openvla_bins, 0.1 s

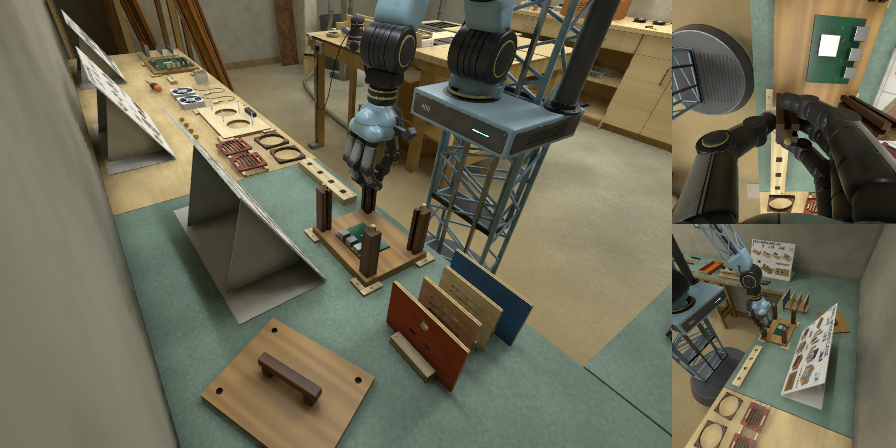R 84 -112 846, -6 80 59, -83 30 -48, 20, tips 0 -21 175, 30 3 176, 0 23 179, -30 5 176. Base. Camera 554, 2 -79 -62

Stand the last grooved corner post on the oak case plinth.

128 129 129 128 128 128 9 128 128 128 128 128 128 128 128 128 128 128 128 128 128 128
